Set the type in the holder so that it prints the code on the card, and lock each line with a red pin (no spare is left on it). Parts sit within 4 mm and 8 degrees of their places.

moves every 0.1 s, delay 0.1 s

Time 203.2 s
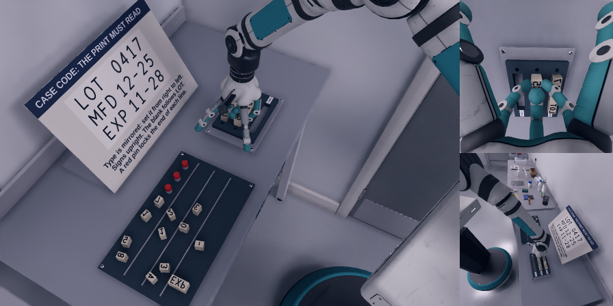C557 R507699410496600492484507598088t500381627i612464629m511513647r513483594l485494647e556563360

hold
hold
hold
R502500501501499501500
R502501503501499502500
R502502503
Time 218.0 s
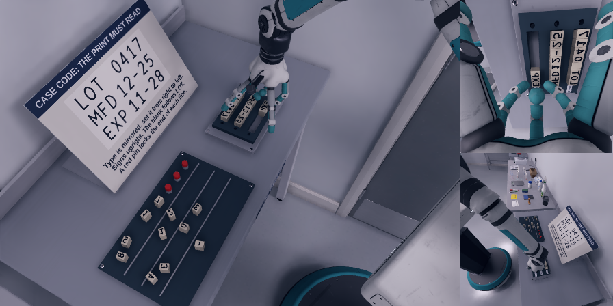C557 R521694419496600493484507599092t500381627i612464629m513518646r513483594l479493646e564559364

R465494459500479500500
R460497453500477500500
R459499451499476500500
R459499451499476500500
R459499452500476500500
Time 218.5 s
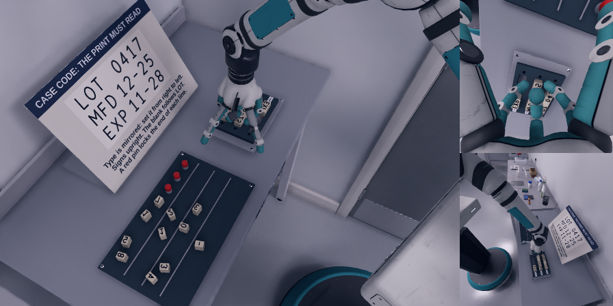C557 R500693395500600491445507583092t500381627i612464629m513518646r513483594l479493646e552557352

R459499452500475500500
R458499452499475500500
R459499452499476501500
R459499452500476501500
R459499453500476501500
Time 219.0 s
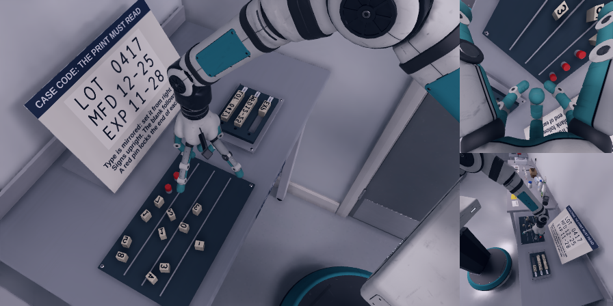C557 R479693372503600492416507554092t500381627i612464629m513518646r513483594l479493646e540560338

R460500454499476500500
R463500457499478500500
R467501461500481501500
R473505468500484501500
R479508474500487500500
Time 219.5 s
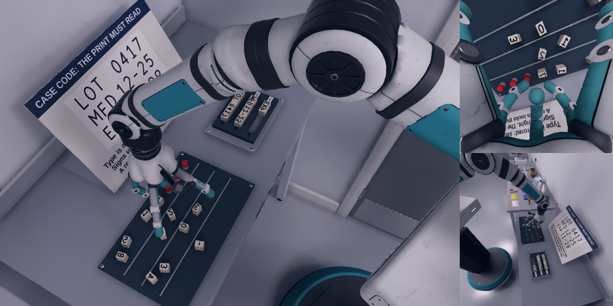C557 R458693349506600494402507516092t500381627i612464629m513518646r513483594l479493646e530568326

R485509482500491501500
R490508488499494501500
R495506494499496501500
R499504497
R501501499
